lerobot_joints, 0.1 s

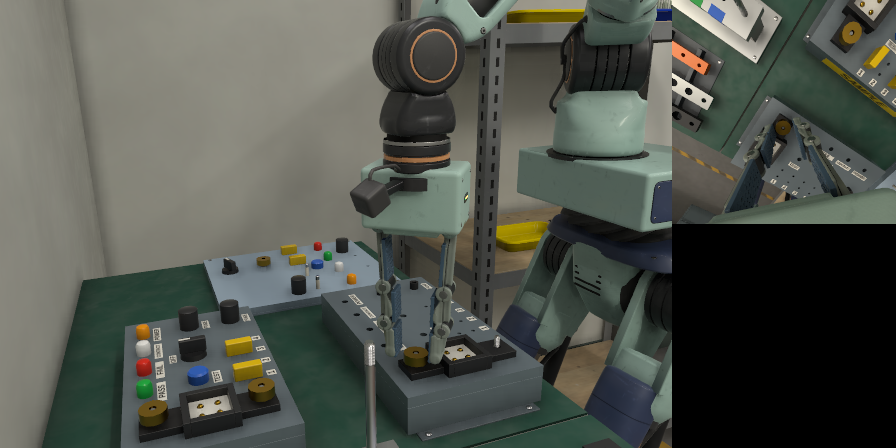R joints -57 46 -40 103 39 46 129, 469 230 71, 0 0 -100, 75 -66 0, 32. Torso joints 380. Base. Camera 713 704 348, -31 -91 -28, -94 33 -3
{"j1.pos": -57.4, "j2.pos": 45.6, "j3.pos": -39.8, "j4.pos": 103.1, "j5.pos": 39.3, "j6.pos": 46.1, "j7.pos": 128.6, "grip.pos": 23, "t1.pos": 380.2, "forward.pos": 0.0, "left.pos": 0.0, "turn_left.pos": 0.0}

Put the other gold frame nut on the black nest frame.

{"j1.pos": -57.5, "j2.pos": 44.1, "j3.pos": -40.4, "j4.pos": 103.3, "j5.pos": 38.0, "j6.pos": 47.0, "j7.pos": 127.8, "grip.pos": 23, "t1.pos": 380.3, "forward.pos": -0.1, "left.pos": 0.2, "turn_left.pos": 0.0}
